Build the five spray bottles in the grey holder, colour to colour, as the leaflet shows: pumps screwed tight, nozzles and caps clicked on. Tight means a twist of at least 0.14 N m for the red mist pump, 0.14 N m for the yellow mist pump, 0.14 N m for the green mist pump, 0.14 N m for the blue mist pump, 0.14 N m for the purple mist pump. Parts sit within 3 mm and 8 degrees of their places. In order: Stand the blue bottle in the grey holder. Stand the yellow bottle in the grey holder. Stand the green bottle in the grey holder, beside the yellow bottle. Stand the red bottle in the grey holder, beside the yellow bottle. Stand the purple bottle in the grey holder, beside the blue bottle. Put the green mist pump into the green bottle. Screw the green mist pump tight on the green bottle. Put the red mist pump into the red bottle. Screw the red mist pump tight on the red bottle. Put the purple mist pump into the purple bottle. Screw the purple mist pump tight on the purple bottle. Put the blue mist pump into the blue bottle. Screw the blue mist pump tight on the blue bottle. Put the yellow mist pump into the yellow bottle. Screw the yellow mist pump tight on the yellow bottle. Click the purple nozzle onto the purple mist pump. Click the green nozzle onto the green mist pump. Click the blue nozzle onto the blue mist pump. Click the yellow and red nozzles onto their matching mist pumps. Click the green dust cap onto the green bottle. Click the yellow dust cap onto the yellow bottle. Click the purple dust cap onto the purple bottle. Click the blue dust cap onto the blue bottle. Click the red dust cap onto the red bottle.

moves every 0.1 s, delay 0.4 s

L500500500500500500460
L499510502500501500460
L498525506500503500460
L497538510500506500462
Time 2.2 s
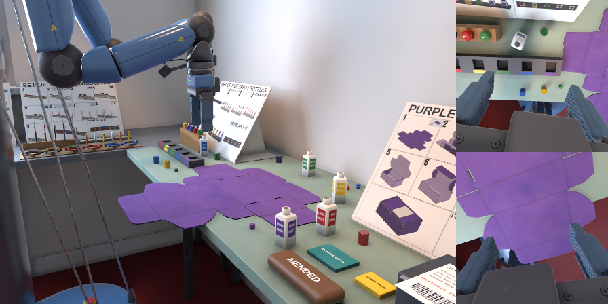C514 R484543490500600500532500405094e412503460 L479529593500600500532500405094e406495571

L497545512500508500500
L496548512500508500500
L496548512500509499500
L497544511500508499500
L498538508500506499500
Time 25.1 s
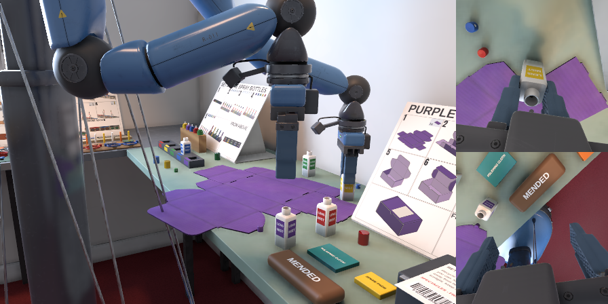C514 R524543397500600500487500401094e446503402 L579579487500600500489500401031e508484499

L499474500
L499484500
hold
hold
hold
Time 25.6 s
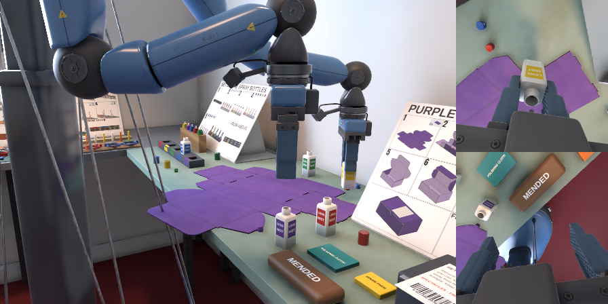C514 R524543397500600500487500401094e446503402 L579569487500600500489500401031e504488500

hold
hold
L489499514500499500500
L479499528500498500500
L472500536500498500500
L469499540500497500500
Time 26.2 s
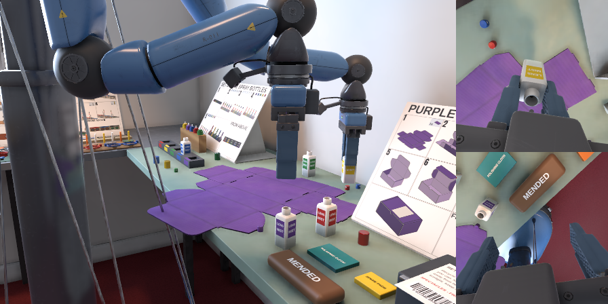C514 R524543397500600500487500401094e446503402 L579566487500600500489500401031e502488501

L467499542500496500500
L468499542500496500500
L469500541501496501500
L468500541501496501500
L468499542500496500500
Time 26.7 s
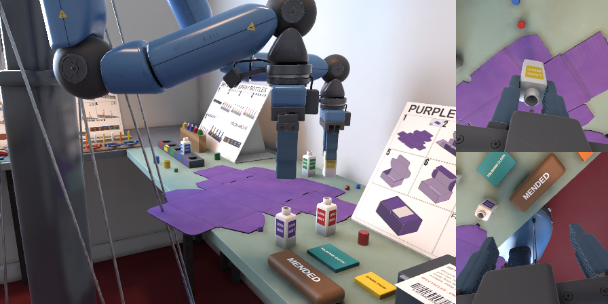C514 R524543397500600500487500401094e446503402 L567566502500600500493500400031e488496507

L468499542500495500500
L468499541501494500500
L468499541501495500500
L469499542501495501500
L469500542501494501500
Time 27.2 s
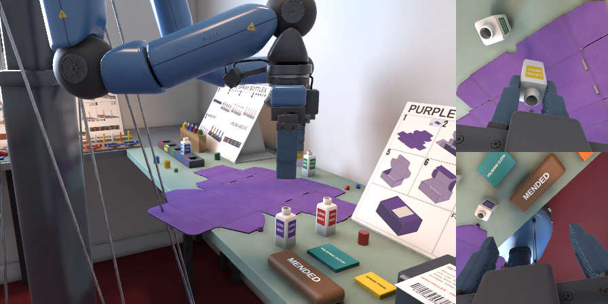C514 R524543397500600500487500401094e446503402 L550566525500600499500499400031e471501512

L468500541501494501500
L467499540500495500500
L465499539500495500500
L464499538501494501500
L463499537501494501500
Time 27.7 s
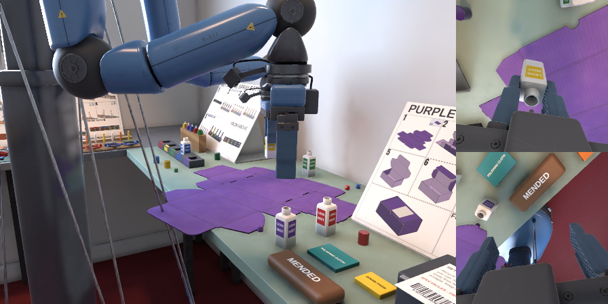C514 R524543397500600500487500401094e446503402 L532565549500600500511500401031e461503513

L462499536501494501500
L461499535501494501500
L461499535500495500500
L461499535500495500500
L460499534501495501500
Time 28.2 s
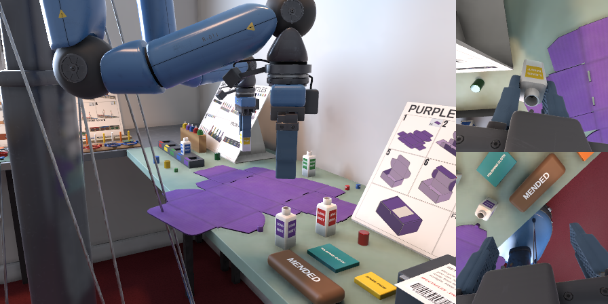C514 R524543397500600500487500401094e446503402 L513565570500600499522499402031e457503513

L460499534501495501500
L461499535500495501500
L461499535500495501500
L460498535501495501500
L460498535501496500500
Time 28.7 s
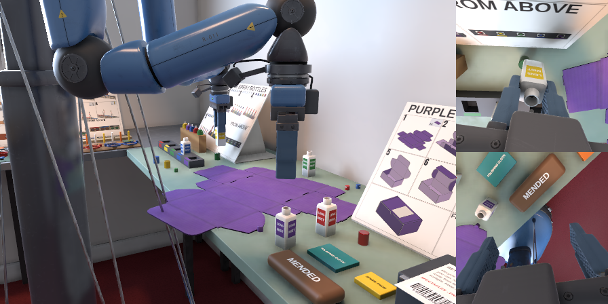C514 R524543397500600500487500401094e446503402 L491564589501600500532499405031e457503517

L461499535500496500500
L461499535500496501500
L462500534500497501500
L468506528501498501500
L477510520501498500500
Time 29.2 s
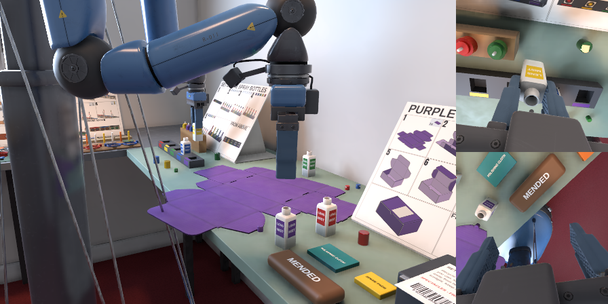C514 R524543397500600500487500401094e446503402 L469564608501600500540500408031e456501529

L488507511
hold
L500499499
hold
L499501499
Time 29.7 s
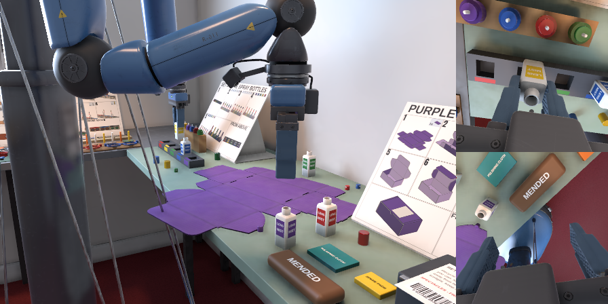C514 R524543397500600500487500401094e446503402 L450566624500600500545500411031e452496545

L492505495
L485509491
L487516492
L493522495
L498520498
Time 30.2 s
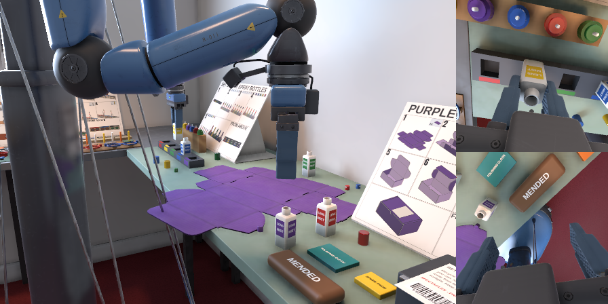C514 R524543397500600500487500401094e446503402 L449567625500600500545500411031e452495546

L500515499
L500507500
hold
hold
L500501500500500500521
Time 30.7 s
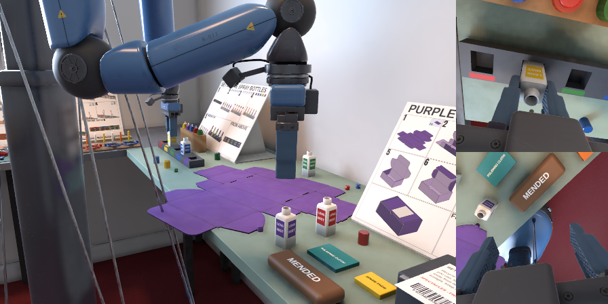C514 R524543397500600500487500401094e446503402 L444576622500600500546500411031e450496545

hold
hold
hold
hold
L500499500
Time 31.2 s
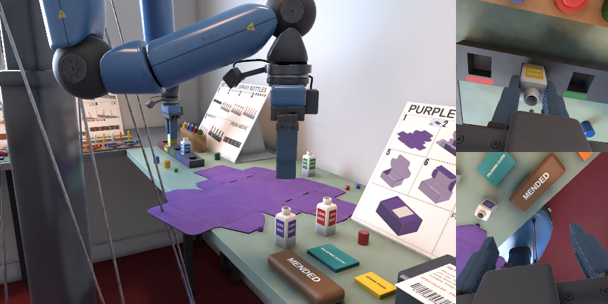C514 R524543397500600500487500401094e446503402 L444577622500600500545500411032e450496546

L500490500500500500511
L501474499
L510469492
L525476480
L536487471
L540494467
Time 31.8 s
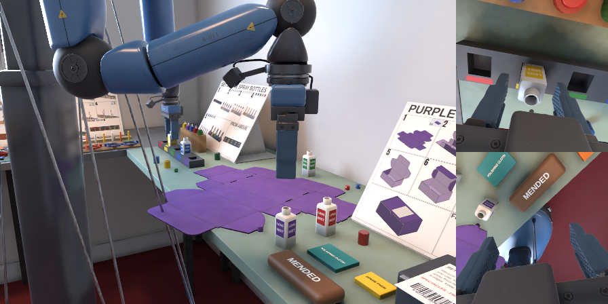C514 R524543397500600500487500401094e446503402 L444576622500600500545500411063e450496545

L541498466500500500505
L541500466
L541500467
L541500467
L541500467499500499505
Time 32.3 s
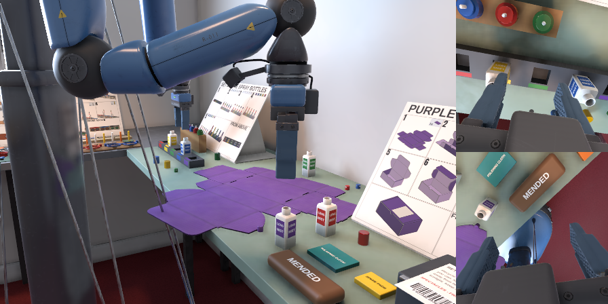C514 R524543397500600500487500401094e446503402 L458565611500600500545500411063e454501531

L541500467499500499497
L542500467
L542500467
L543499470
L545500472
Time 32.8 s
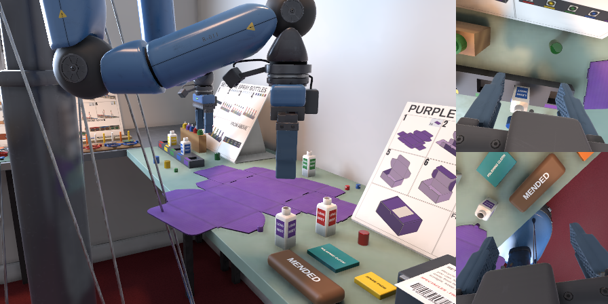C514 R524543397500600500487500401094e446503402 L481565592500600500545501411068e455503516

L546500474
L547500476
L549499477
L549499479
L549499479
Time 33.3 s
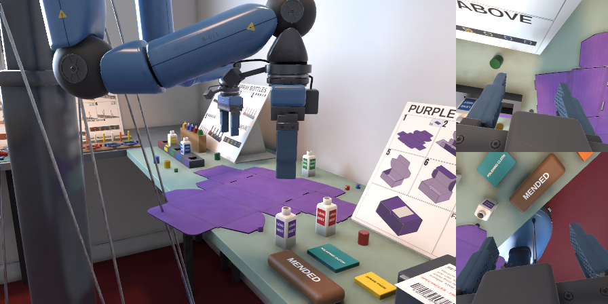C514 R524543397500600500487500401094e446503402 L504564575500600500545501411065e455503512

L549499479
L549499479
L549499479
L549499479
L549499479
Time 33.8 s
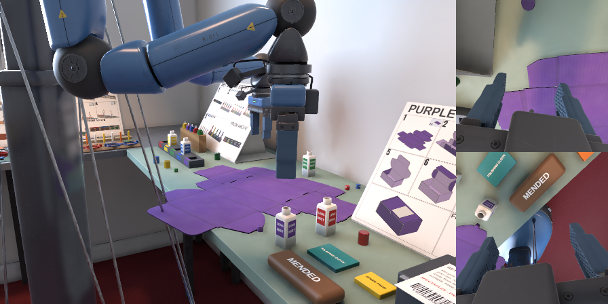C514 R524543397500600500487500401094e446503402 L530564562500600500545500411065e465502517

L544502481
L536506485
L524506490
L510502495
hold
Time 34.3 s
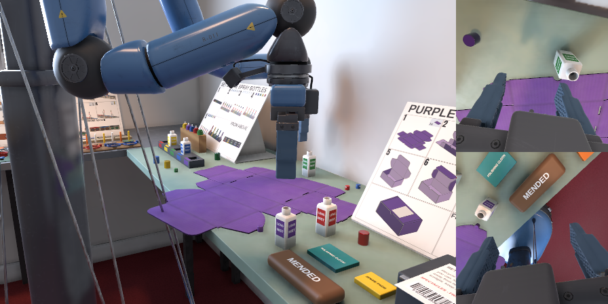C514 R524543397500600500487500401094e446503402 L558564551500600500545500411065e484497521

L499499501500500500500
hold
L500500500
L496505494500499500487
L488514483
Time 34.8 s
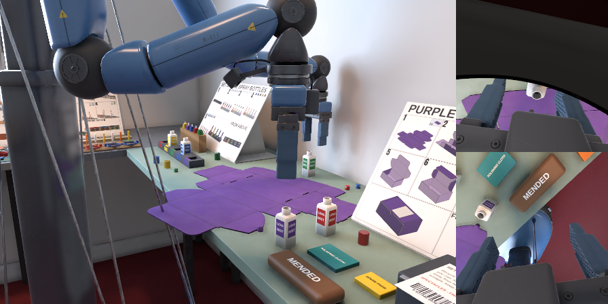C514 R524543397500600500487500401094e446503402 L569566546500600500545500411065e494493522

L486523481500499500500
L492530490500498500500
L497526498
L500512500
hold
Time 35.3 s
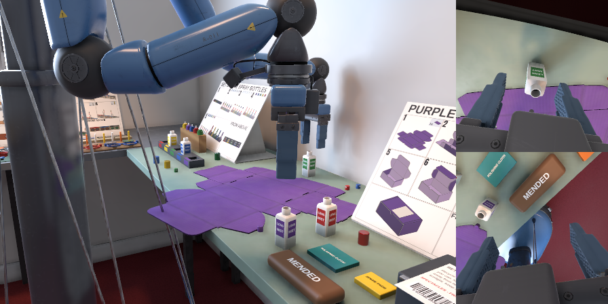C514 R524543397500600500487500401094e446503402 L566569542500600500546500411065e491494520

hold
L499499500500500499460
L499499500500500499460
L500500500500500500460
hold
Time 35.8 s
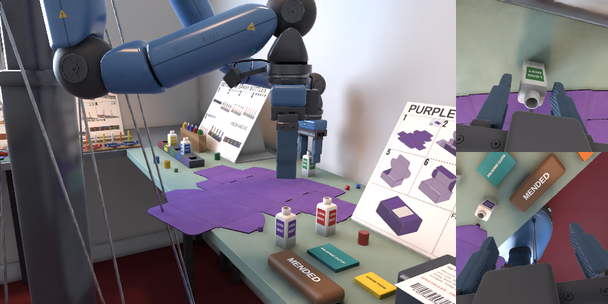C514 R524543397500600500487500401094e446503402 L564579540499600500548500412052e492494520

L500500500500500500460
L500500500500500500469
hold
hold
L500493500
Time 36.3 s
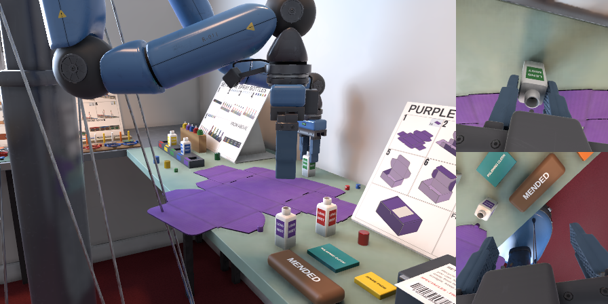C514 R524543397500600500487500401094e446503402 L564579540500600500548500412032e491494520

L500481500
L500474500
L500472500
L499479500
L499491500
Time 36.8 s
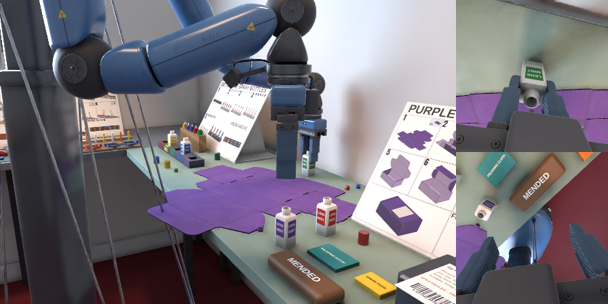C514 R524543397500600500487500401094e446503402 L564578540500600500548500412031e491494520

L500498500
hold
hold
hold
L493484504
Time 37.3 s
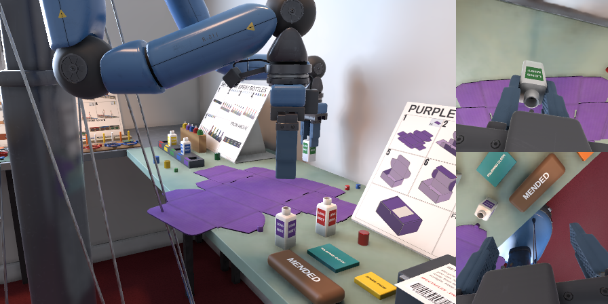C514 R524543397500600500487500401094e446503402 L564567540500600500548500412031e488496519

L483470510
L470474517
L459485524
L453493527
L452498528
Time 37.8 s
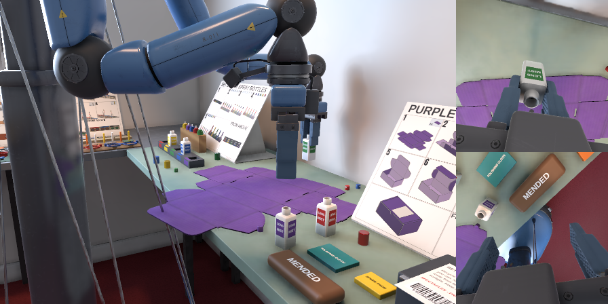C514 R524543397500600500487500401094e446503402 L563564540500600500548500412031e486496519

L452501528
L452501528
L452500527
L452500528
L451500528
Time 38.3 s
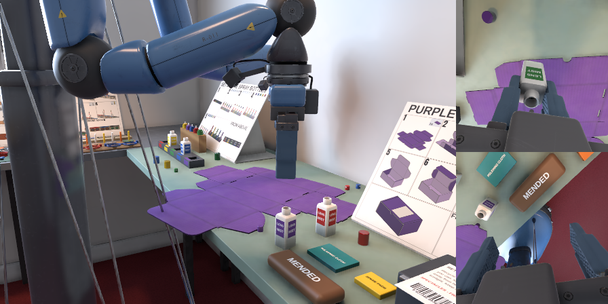C514 R524543397500600500487500401094e446503402 L542555553501600500548499412031e470501518

L451501528
L452501528
L452500528
L452500528
L452500528
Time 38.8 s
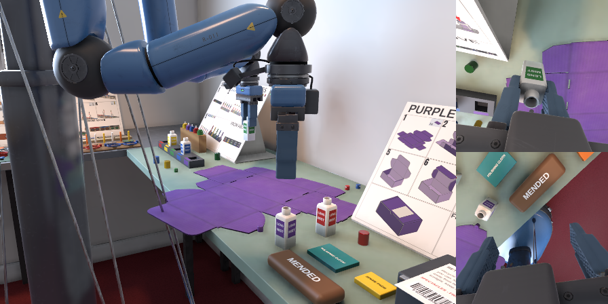C514 R524543397500600500487500401094e446503402 L515555569501600500548499412031e458503514

L452500528
L451501528
L452501528
L452501529
L453506528
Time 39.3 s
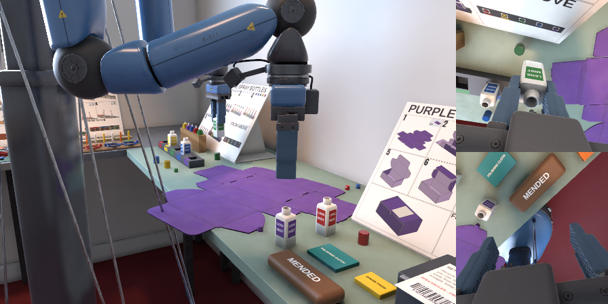C514 R524543397500600500487500401094e446503402 L489556584501600500548499412031e455503513

L456513526
L468523518
L482529510
L493520504
L498506501
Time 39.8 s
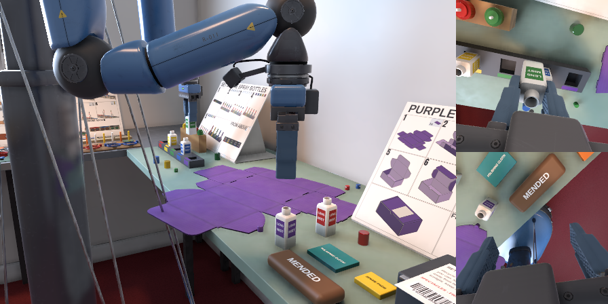C514 R524543397500600500487500401094e446503402 L463557600501600500548499412031e454503521

hold
hold
L498513500500502500500
L497525499500504500500
L498525499
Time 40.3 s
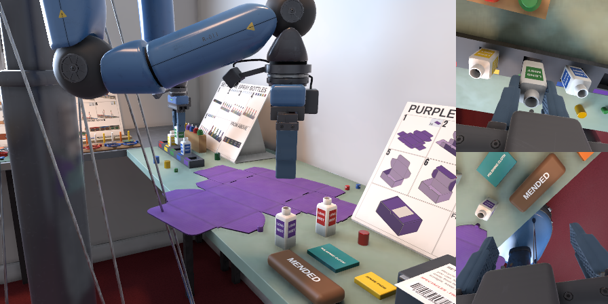C514 R524543397500600500487500401094e446503402 L454567605500600500548500412031e453502526

L499519500
L500510500
hold
hold
hold
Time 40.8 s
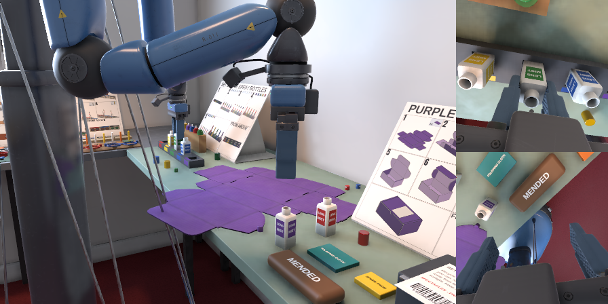C514 R524543397500600500487500401094e446503402 L453575605500600500545500411031e453502527

L500500500
L500500500500500500521
L500500500
hold
hold
hold
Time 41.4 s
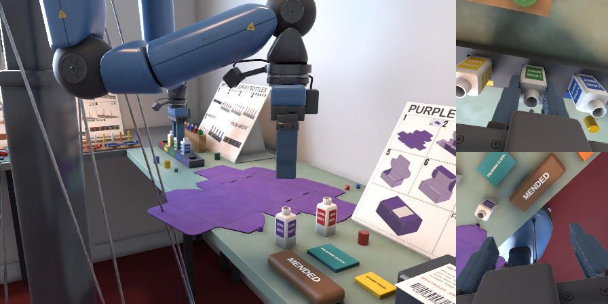C514 R524543397500600500487500401094e446503402 L453578605500600500545500411031e453501527

hold
R501502494 L500490500500500500509
R502505483 L500473499
R503508472 L510468492
R503510465 L527477480
R504510466 L538488471
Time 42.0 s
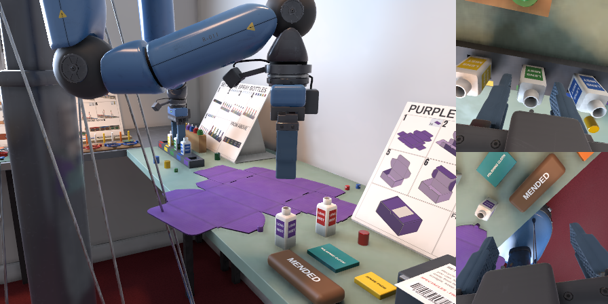C514 R524543397500600500487500401094e446503402 L453578605500600500545500411052e453502527

R503508471 L542495467
R502505481 L544498467
R501502492 L544500467
L543500467
L543500467
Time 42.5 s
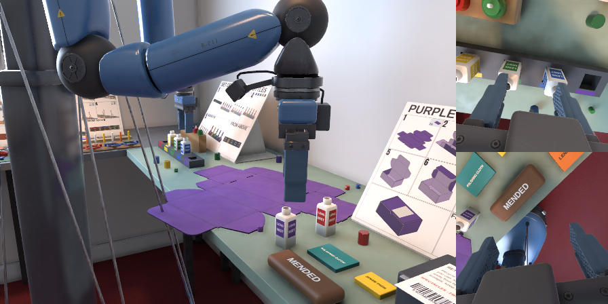C514 R525548382500600501487501401094e449503400 L463566598500600500545501411061e454503518

L543500468
L543500467
L543500467
L544500467
L544500467
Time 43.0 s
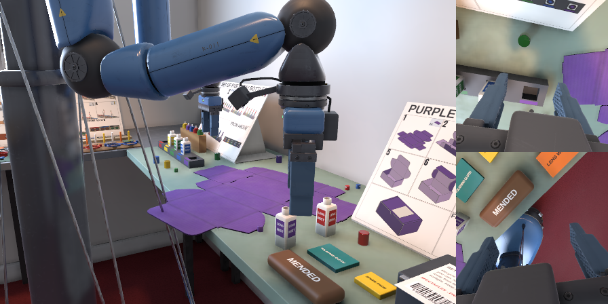C514 R526549377500600500487500401094e450503399 L487565579499600501545501411061e452503507

L543500467
L543500467
L543499466
L541499463
L536500459
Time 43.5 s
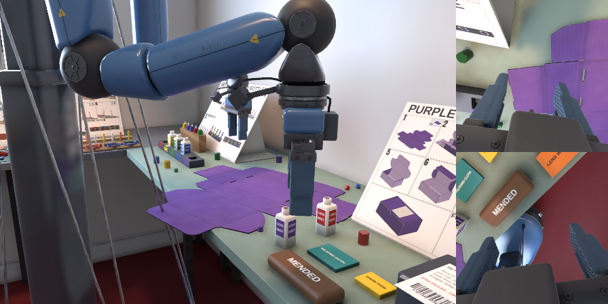C514 R526549377500600500487500401094e450503399 L511565561499600501545501411061e451503507

L530500455
L524499451
L517499448
L512499447
L509500447
